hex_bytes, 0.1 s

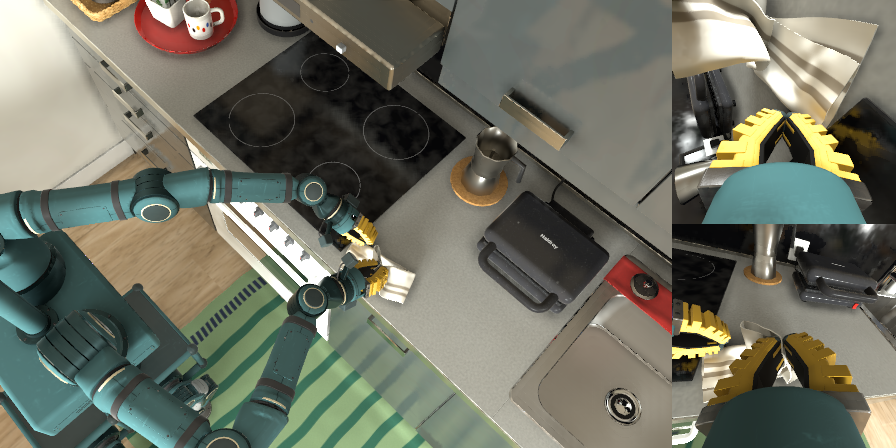R 134 1221 497, 79 34 52, 62 -36 -70, 1. L 121 1302 616, 73 59 -34, -53 81 25, 0. Camera 2226, 3 89 45, 100 -3 0

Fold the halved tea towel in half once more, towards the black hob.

800800800800800800F8B800800800800800800FFF
